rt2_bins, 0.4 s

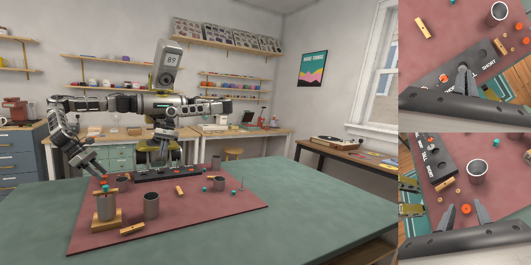R 385 -316 900, 17 65 -74, 97 -25 0, 42. L 363 -51 961, 24 -24 -94, -70 -72 0, 3. Base. Camera 1206 -222 1269, -90 38 -22, 38 92 6

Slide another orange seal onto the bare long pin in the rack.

0 128 131 109 128 128 128 157 132 124 120 128 127 128 255 128 128 128
